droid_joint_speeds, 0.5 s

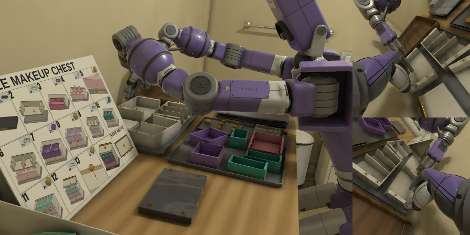R joints 128 25 -70 56 105 -77 -63, 682 -89 103, 21 0 -98, 3 100 0, 38, tips 15 21 124, 21 73 125, 4 73 125, -12 74 122. L joints 119 16 -43 51 83 -91 -66, 686 79 106, 21 -1 -98, 2 100 0, 38, tips 15 -20 125, 21 -73 125, 4 -73 125, -12 -74 122. Torso joints 229. Base. Camera 227 1175 426, 24 -92 -32, -96 -28 9

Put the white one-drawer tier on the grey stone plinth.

[-0.11, 0.02, -0.05, 0.03, -0.01, 0.10, -0.08, 0.61, 0.000, 0.000, 0.000, 0.000, 0.000, 0.000, 0.000, 0.000, 0.000, 0.000, 0.000, 0.000, -0.14, 0.01, 0.00, 0.04, -0.03, 0.09, -0.05, 0.60, 0.000, 0.000, 0.000, 0.000, 0.000, 0.000, 0.000, 0.000, 0.000, 0.000, 0.000, 0.000, 0.002, 0.000, 0.000, 0.000]
